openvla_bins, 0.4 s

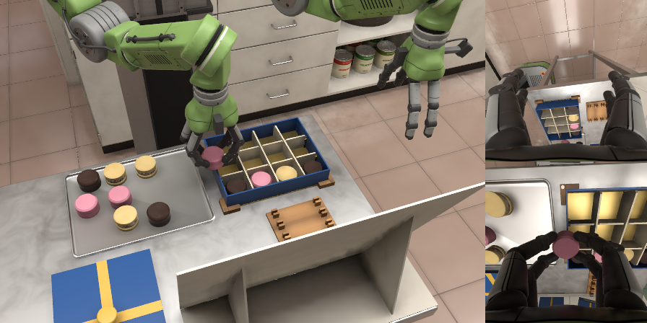R -58 -15 912, -2 67 74, 95 -23 23, 22, tips 19 -20 145, 18 19 145, -18 19 146, -18 -20 145. L 317 -110 902, -1 66 75, 16 74 -66, 126, tips 19 73 147, 18 -74 146, -18 -74 146, -18 74 146. Base. Camera 1630, 1 -67 -75

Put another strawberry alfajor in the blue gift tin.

148 124 134 128 128 128 15 128 128 128 128 128 128 128 128 128 128 128 128 128 128 128 128 128 128 255 128 128 128 128 128 128 128 128 128 128 128 128 128 128 128
